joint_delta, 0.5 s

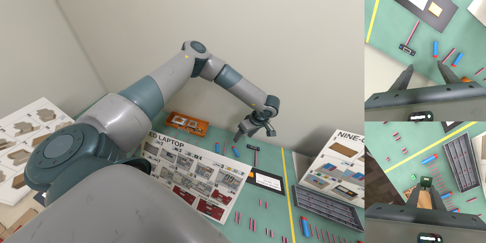R joints 101 78 -120 132 -102 74 -17, 402 -413 93, 0 0 -100, 95 -31 0, 32. L joints 95 15 -114 94 -94 69 -40, 624 37 85, 11 5 -99, -86 51 -7, 82. Torso joints 735. Base. Head 40 49. Camera 115 48 657, 50 43 -75, 64 -76 0

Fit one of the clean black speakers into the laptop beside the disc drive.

R500500500500500500501469 L456388503345504492114500 B500500500
